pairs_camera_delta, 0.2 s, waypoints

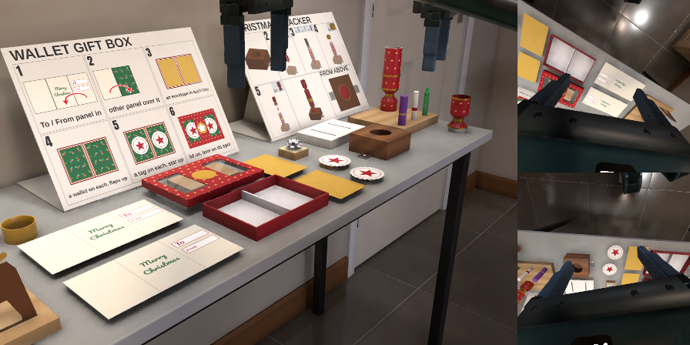R 314 -203 935, 1 93 37, -45 33 -83, 110. L 0 -133 674, 1 93 37, -45 33 -83, 110. Base. Camera 398, -1 -93 -37

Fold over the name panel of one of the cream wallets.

R: position x=+0 y=+0 z=+0 rotation rx=+0.0 ry=+0.0 rz=-0.1 | L: position x=+0 y=+0 z=+0 rotation rx=+0.0 ry=+0.0 rz=-0.1 | base forward=+28 left=+29 turn_left=-4.4
